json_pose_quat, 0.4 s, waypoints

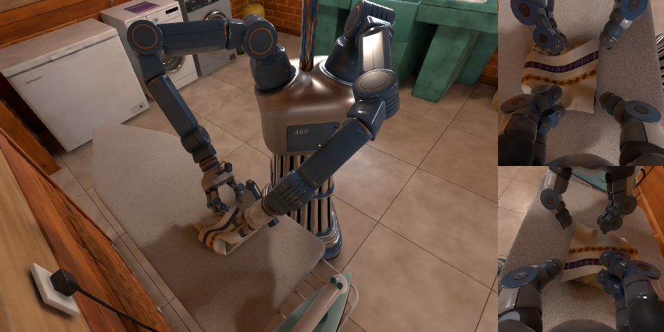R 439 -293 928, 67 42 -62, 68 -68 27, 44, tips 0 -34 116, 15 32 117, -15 33 118. L 509 -231 928, -19 -52 -83, -68 68 -27, 44, tips 0 34 116, 15 -32 117, -15 -32 117. Camera 911 -173 1586, -68 -7 -73, 1 100 -10
{"right": {"position": [0.439, -0.293, 0.928], "rotation": [0.045, -0.807, -0.395, -0.436], "gripper": 0.044, "thumb": [0.000, -0.034, 0.116], "index": [0.015, 0.032, 0.117], "middle": [-0.015, 0.033, 0.118]}, "left": {"position": [0.509, -0.231, 0.928], "rotation": [0.188, 0.333, -0.897, 0.222], "gripper": 0.044, "thumb": [0.000, 0.034, 0.116], "index": [0.015, -0.032, 0.117], "middle": [-0.015, -0.032, 0.117]}}

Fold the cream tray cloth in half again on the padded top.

{"right": {"position": [0.410, -0.332, 1.010], "rotation": [0.072, -0.815, -0.387, -0.425], "index": [0.016, 0.033, 0.117]}, "left": {"position": [0.546, -0.203, 1.011], "rotation": [0.201, 0.342, -0.898, 0.191], "middle": [-0.015, -0.033, 0.117]}}
